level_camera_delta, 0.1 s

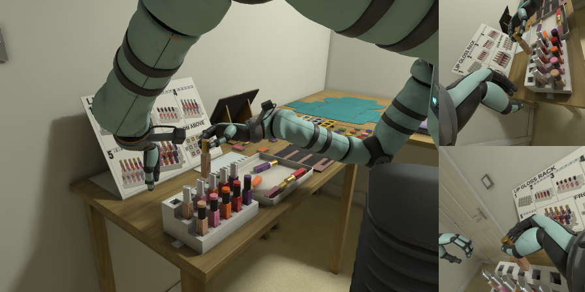R -31 280 719, -62 22 -76, -78 -1 63, 12, tips 13 27 104, 18 52 105, 4 52 105. L -131 292 557, 0 100 0, 6 0 -100, 21, tips 13 -22 104, 18 -56 105, 4 -56 105. Base. Camera 466, 0 37 93, 100 0 0

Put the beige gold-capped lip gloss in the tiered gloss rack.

R476501471500500500488t502517494i499489496m500494498 L500500500500500500501t500500500i500500500m500500500 B500500500
